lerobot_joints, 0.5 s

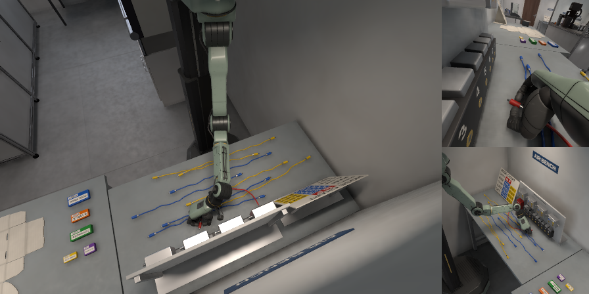R joints 29 25 66 -37 -72 105, 596 -419 859, 37 -16 -91, -50 -86 -5, 5, tips 22 39 128, 24 73 131, 8 52 88, -13 48 79. Torso joints 739. Base. Camera 796 -404 1968, -42 24 -87, 51 86 -1
{"j1.pos": 29.2, "j2.pos": 24.8, "j3.pos": 65.8, "j4.pos": -36.7, "j5.pos": -72.3, "j6.pos": 105.4, "grip.pos": 4, "thumb_x.pos": 22.0, "thumb_y.pos": 38.6, "thumb_z.pos": 128.5, "index_x.pos": 23.8, "index_y.pos": 73.2, "index_z.pos": 130.9, "middle_x.pos": 8.2, "middle_y.pos": 52.4, "middle_z.pos": 88.5, "ring_x.pos": -13.2, "ring_y.pos": 48.1, "ring_z.pos": 79.1, "t1.pos": 739.3, "forward.pos": 0.0, "left.pos": 0.0, "turn_left.pos": 0.0}

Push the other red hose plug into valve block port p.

{"j1.pos": 29.5, "j2.pos": 23.9, "j3.pos": 68.4, "j4.pos": -35.8, "j5.pos": -72.2, "j6.pos": 102.8, "grip.pos": 0, "thumb_x.pos": 24.5, "thumb_y.pos": 56.9, "thumb_z.pos": 120.3, "index_x.pos": 27.7, "index_y.pos": 54.6, "index_z.pos": 121.7, "middle_x.pos": 8.2, "middle_y.pos": 52.5, "middle_z.pos": 85.8, "ring_x.pos": -13.2, "ring_y.pos": 48.7, "ring_z.pos": 75.9, "t1.pos": 739.3, "forward.pos": 0.1, "left.pos": 0.0, "turn_left.pos": 0.0}
